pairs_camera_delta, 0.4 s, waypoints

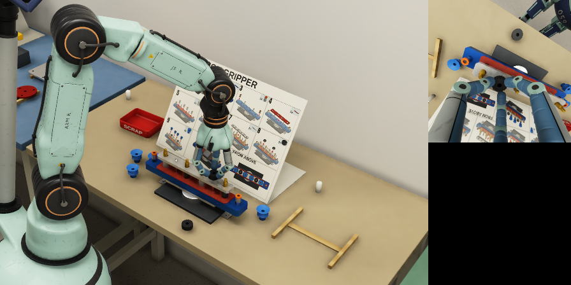R -1 72 1606, -3 81 58, -75 -40 53, 24, tips 0 -18 147, 15 10 146, -19 15 149. Base. Camera 1966, 2 -82 -58

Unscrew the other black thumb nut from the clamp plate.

position x=+1 y=+3 z=+3 rotation rx=+0.9 ry=-37.5 rz=-26.6 grip=-4 thumb thumb_x=+0 thumb_y=+0 thumb_z=+0 index index_x=-1 index_y=-2 index_z=+0 middle middle_x=+2 middle_y=-6 middle_z=-2 | base forward=+0 left=+0 turn_left=+0.0
